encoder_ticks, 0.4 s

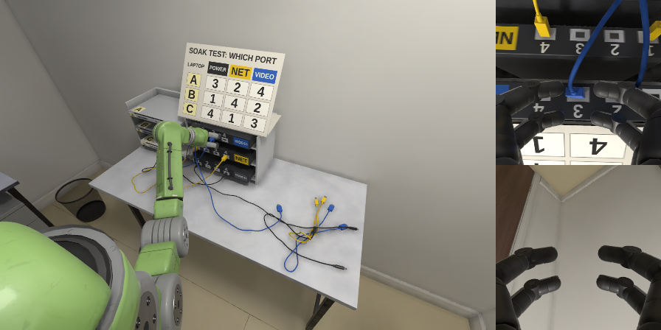R joints 26 -16 80 81 45 -136 -34, 502 -429 1101, 50 -35 -79, 57 82 0, 40, tips 18 -28 131, 18 28 130, -18 28 131, -18 -28 131. L joints 34 24 36 58 54 -83 -98, 718 487 1038, 83 -1 -56, 1 100 0, 29, tips 19 22 130, 18 -23 131, -18 -22 130, -18 22 131. Torso joints 690. Base. Head 25 41. Camera 110 36 1544, 68 32 -66, 42 -91 0
2345,1865,2958,2965,2565,500,1667,40,18,-28,131,18,28,130,-18,28,131,-18,-28,131,2437,2319,2458,2711,2663,1100,933,29,19,22,130,18,-23,131,-18,-22,130,-18,22,131,690,0,0,2048,2331,2518

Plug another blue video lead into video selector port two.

2345,1865,2958,2965,2565,500,1667,40,18,-28,131,18,28,130,-18,28,131,-18,-28,130,2437,2321,2458,2710,2663,1099,933,24,19,18,130,18,-20,131,-18,-20,130,-18,19,131,690,0,0,2048,2330,2518
